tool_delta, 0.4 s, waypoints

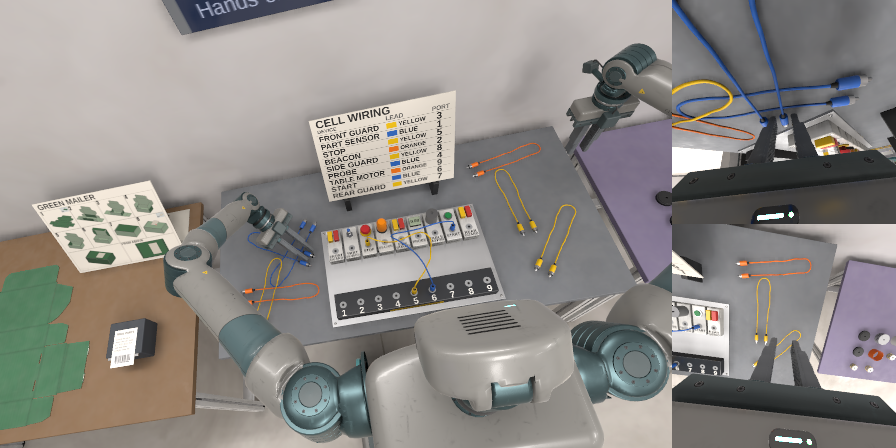R 510 884 644, 0 100 0, 99 0 13, 26. L -273 1146 502, 59 74 -31, 47 0 88, 26. Base. Camera 1163, -13 88 46, 99 15 0

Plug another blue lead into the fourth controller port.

R500500500 L501500503500500500474 B500500500
